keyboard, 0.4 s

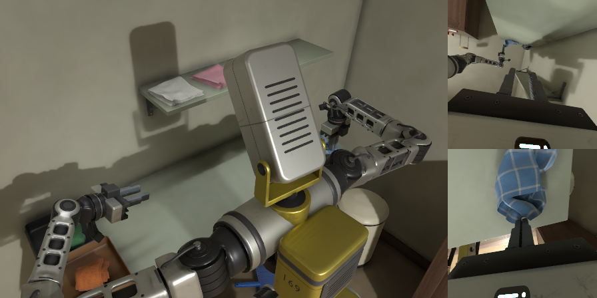R 416 829 1118, 7 100 5, 79 -9 60, 2. L -229 697 725, 67 31 68, -71 0 70, 30. Base. Camera 917, 0 60 80, 100 0 0

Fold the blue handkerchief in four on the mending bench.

R> a3 r4 s1 l1 z3
